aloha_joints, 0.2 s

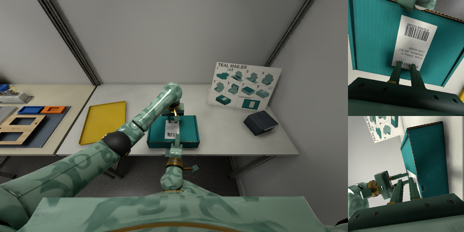R joints 4 9 -67 99 -46 -89 21, 373 -20 970, 97 -12 -20, -20 3 -98, 16. L joints 46 -7 -41 63 66 -124 84, 491 6 952, 1 0 -100, -1 100 0, 24. Torso joints 463. Base. Head 0 52. Camera 105 0 1493, 61 0 -79, 0 -100 0
[0.795, -0.124, -0.716, 1.099, 1.146, -2.167, 1.473, 0.22, 0.073, 0.149, -1.166, 1.732, -0.805, -1.553, 0.364, 0.15, 0.463, 0.000, 0.000, 0.000, -0.004, 0.912]

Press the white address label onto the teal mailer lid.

[0.778, -0.122, -0.694, 1.171, 1.194, -2.267, 1.542, 0.22, 0.066, 0.274, -1.154, 1.835, -0.767, -1.544, 0.382, 0.15, 0.463, 0.000, 0.000, 0.000, -0.001, 0.912]
